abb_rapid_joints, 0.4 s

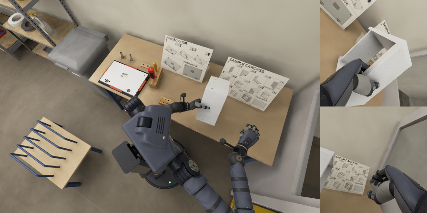R joints 35 90 -45 140 5 -36 99, 499 -262 312, 60 31 -74, 78 -2 63, 21, tips 15 29 124, 21 65 125, 4 65 125, -13 66 122, -28 68 109. L joints 3 14 -34 134 -1 -56 129, 471 -8 237, 47 -88 0, -77 -41 49, 9, tips 16 -33 124, 21 -58 125, 7 -57 125, -12 -55 122, -28 -55 109. Torso joints 726. Base. Camera 32 -226 1282, 17 38 -91, 78 -61 -11
T_ROB_R: MoveAbsJ [35.0,90.5,-44.8,139.5,4.5,-35.9,99.2], vmax, fine, tool0;
T_ROB_R: g_MoveTo 21.2;
T_ROB_R: Set_thumb [15.3,28.8,124.0];
T_ROB_R: Set_index [21.0,64.8,125.4];
T_ROB_R: Set_middle [4.0,65.2,125.0];
T_ROB_R: Set_ring [-12.8,65.6,121.6];
T_ROB_R: Set_little [-27.8,67.5,109.2];
T_ROB_L: MoveAbsJ [2.8,14.1,-33.7,133.6,-1.2,-55.7,128.8], vmax, fine, tool0;
T_ROB_L: g_MoveTo 9.2;
T_ROB_L: Set_thumb [15.9,-33.5,123.9];
T_ROB_L: Set_index [20.6,-58.3,124.7];
T_ROB_L: Set_middle [6.6,-57.0,125.4];
T_ROB_L: Set_ring [-12.2,-54.9,122.0];
T_ROB_L: Set_little [-27.9,-55.0,109.4];
Set_torso [726.5];
Set_base [0.0,0.0,0.0];

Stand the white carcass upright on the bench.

T_ROB_R: MoveAbsJ [35.0,90.5,-44.8,139.6,4.5,-35.9,99.3], vmax, fine, tool0;
T_ROB_R: g_MoveTo 21.6;
T_ROB_R: Set_thumb [15.5,28.8,124.0];
T_ROB_R: Set_middle [4.0,65.0,125.2];
T_ROB_R: Set_ring [-12.8,65.7,121.7];
T_ROB_R: Set_little [-27.7,67.7,109.1];
T_ROB_L: MoveAbsJ [12.9,12.8,-27.7,133.2,16.5,-72.8,136.5], vmax, fine, tool0;
T_ROB_L: g_MoveTo 0.0;
T_ROB_L: Set_thumb [22.5,-78.8,96.3];
T_ROB_L: Set_index [19.9,-34.7,113.3];
T_ROB_L: Set_middle [5.1,-40.8,117.2];
T_ROB_L: Set_ring [-11.0,-44.9,117.4];
T_ROB_L: Set_little [-27.8,-55.0,109.3];
Set_base [-0.2,0.0,0.0];
